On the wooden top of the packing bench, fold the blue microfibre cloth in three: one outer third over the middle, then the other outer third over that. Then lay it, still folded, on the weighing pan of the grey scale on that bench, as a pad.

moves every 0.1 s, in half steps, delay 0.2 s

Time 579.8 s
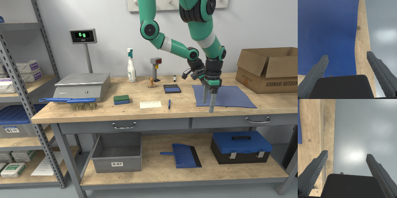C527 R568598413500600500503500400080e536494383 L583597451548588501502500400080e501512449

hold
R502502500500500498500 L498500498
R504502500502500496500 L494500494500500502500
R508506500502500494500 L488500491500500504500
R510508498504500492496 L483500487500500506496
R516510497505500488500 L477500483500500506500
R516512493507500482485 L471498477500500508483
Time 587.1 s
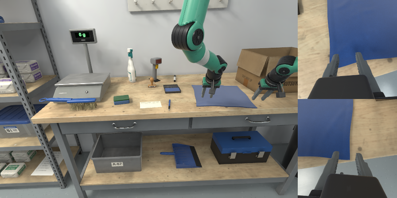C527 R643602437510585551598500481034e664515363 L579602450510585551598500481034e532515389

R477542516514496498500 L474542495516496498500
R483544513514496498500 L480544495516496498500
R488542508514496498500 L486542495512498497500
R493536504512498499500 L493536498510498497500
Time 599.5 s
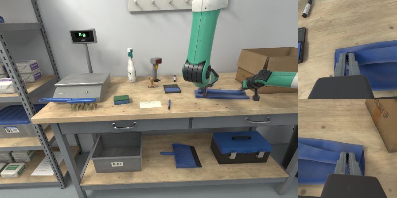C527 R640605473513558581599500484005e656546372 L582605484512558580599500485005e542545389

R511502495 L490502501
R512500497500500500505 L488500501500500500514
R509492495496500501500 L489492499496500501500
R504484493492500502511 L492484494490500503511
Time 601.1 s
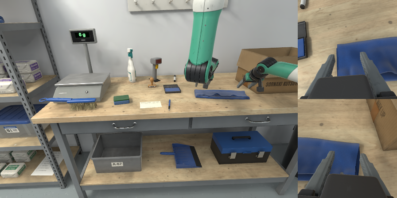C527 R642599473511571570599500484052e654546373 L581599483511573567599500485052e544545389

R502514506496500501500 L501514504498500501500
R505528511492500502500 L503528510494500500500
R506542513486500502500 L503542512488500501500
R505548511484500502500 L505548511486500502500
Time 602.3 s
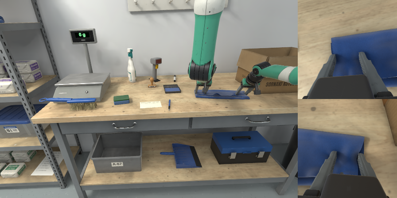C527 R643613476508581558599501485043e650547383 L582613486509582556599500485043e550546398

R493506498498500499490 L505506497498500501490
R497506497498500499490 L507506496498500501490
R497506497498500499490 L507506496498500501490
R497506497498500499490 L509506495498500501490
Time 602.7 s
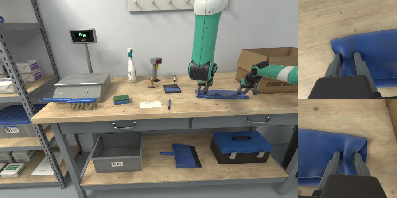C527 R641613477508582557599501485024e650547384 L583613485509582556599499485025e550547399

R497508497499500496490 L509506495498500501490
R497508497499502496493 L507506494498500501492
R499508496497502497494 L505506495498500501493
R501508496498500499495 L503506495500500500494
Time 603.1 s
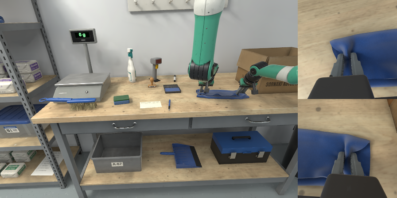C527 R640613477508581558599501485011e650547384 L585613485509582556599500485013e550547399

R501508496498500499495 L501506496500500500495
R503508495498500499495 L499506496498500501495
L499506496498500501495
hold
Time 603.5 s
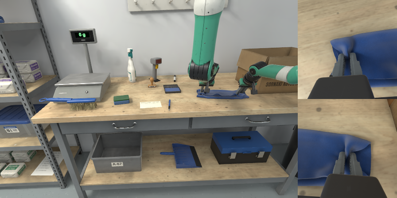C527 R640613477508581557599501485009e650547385 L585613485509582557599500485011e550547399

hold
R502498493504500499500 L499498496504500501500
R502486491510500497500 L498484494508500500500
R501456481519500495500 L497454482518500497500
R498426469528500495500 L494426471526498495500
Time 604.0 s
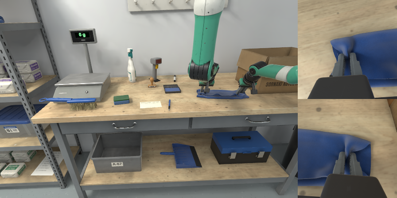C527 R640613477508581558599501485009e650547384 L585613485509582557599500485010e550547399

R495412450534500495500 L489412453532500496500
R494418438534500495500 L488418441530500496500
R495438443528500495500 L489438445524500498500
R495460460520500497500 L492460461518500497500
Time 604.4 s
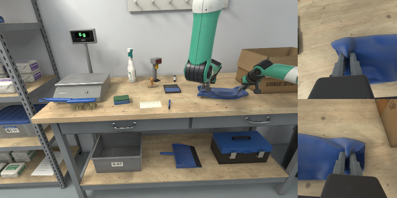C527 R640602472510572568599500485009e654546374 L584602480510574567599500485010e543545391

R499480480 L495480481
R500492492
hold
hold
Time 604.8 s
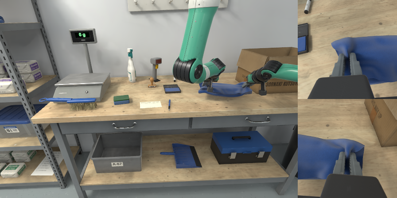C527 R639594464511562577599500485009e662543365 L583594473512565575599500484010e533542384

hold
R500496500 L498496501
R500486500e501486502 L498486501e500486500
R500470500e501470502 L498470501e500470500
R502454499e501454502 L500454500e499454502
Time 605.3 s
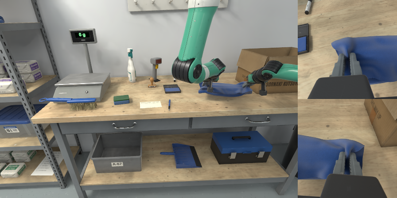C527 R639594464512562578599501485009e662543364 L583593472512565575599500484010e533542384

R502442499e500448500 L500440500e498448501
R502436499e500448500 L500436500e498448501
R500442500e500450500 L500442500e498450501
R500448500e501452502 L498450501e500452500
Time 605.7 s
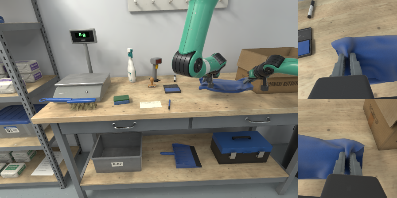C527 R639586464512562578599500485009e662537364 L583586472512565575599500484010e533535384

R501452502e501452502 L498452501e501452502
R501454502e499452502 L498454501e501452502
R502454499e501452502 L500454500e501452502
R502454499e501452502 L500454500e501452502
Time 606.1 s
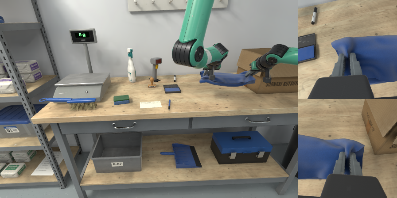C527 R639576464512562578599500485009e662528364 L583576472512565575599500484010e532526384

R502454499e501452502 L500452500e501452502
R500460500e499452502 L500458500e501452502
R500474500e499460504 L500472500e501460502
hold
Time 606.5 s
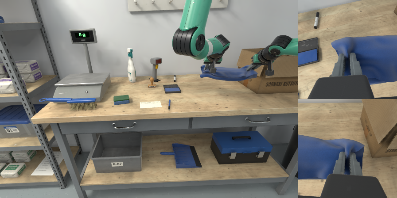C527 R639568464512562578599500485009e662519364 L583568472512565575599500484010e532518384

L498498501
L498500501
hold
hold
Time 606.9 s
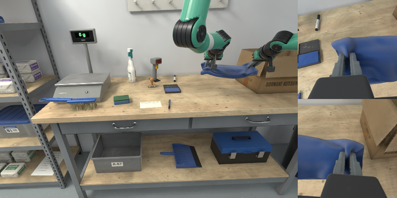C527 R639565464512562578599500485009e662514365 L583564472512565575599500484010e533513384

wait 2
B500504501
B501510503
B502518506
B504525508
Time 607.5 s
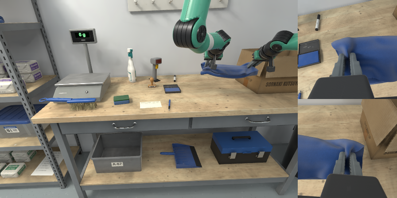C527 R638565464511562578599500485009e662514365 L583564472512565575599499485010e532513384

B505533510
B505539512
B505546514
B506551516
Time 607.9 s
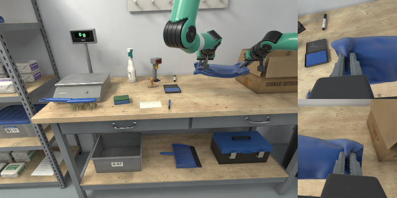C527 R628565468510562578599500487009e653514369 L572564475510565575599500487010e523513386

B507557518
B507561519
B508565520
B508568521
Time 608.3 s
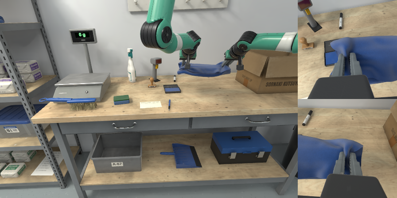C527 R604565475506562578600500491009e634514378 L548564480507565576600500491010e504513389

B508571522
B508573523
B509575523
B509575524
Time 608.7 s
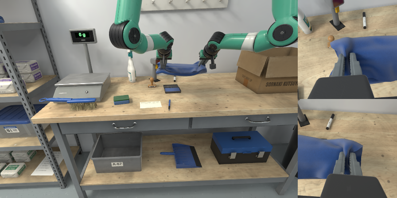C527 R572565483502562578600500497009e608514388 L516564485502565576600500497010e477513391

B508575523
B508573523
B508571522
B508568522
